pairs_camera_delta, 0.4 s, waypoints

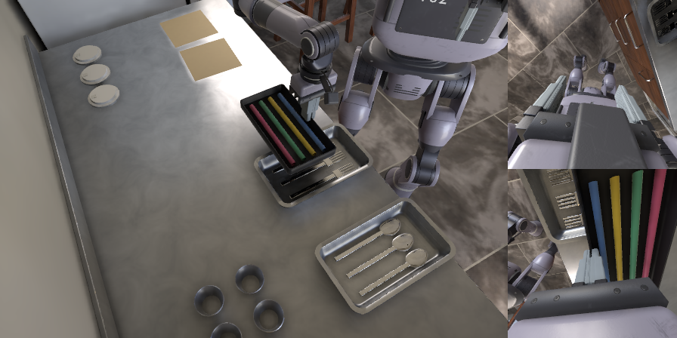R 135 -138 890, 2 57 82, -88 39 -25, 2. L 478 -273 736, 4 56 83, -95 -23 20, 94. Camera 764, -4 -56 -83

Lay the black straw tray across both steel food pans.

R: position x=+90 y=+109 z=-80 rotation rx=-0.5 ry=+0.1 rz=-0.6 grip=-2 | L: position x=+0 y=+0 z=+0
